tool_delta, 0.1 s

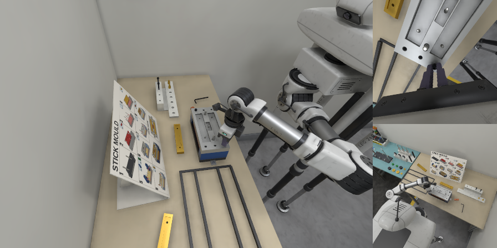R 192 590 443, 0 100 0, 59 0 80, 11. Base. Camera 1564, 4 74 67, 100 -5 0

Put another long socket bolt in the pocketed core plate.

R503499504500501565489 B500500500
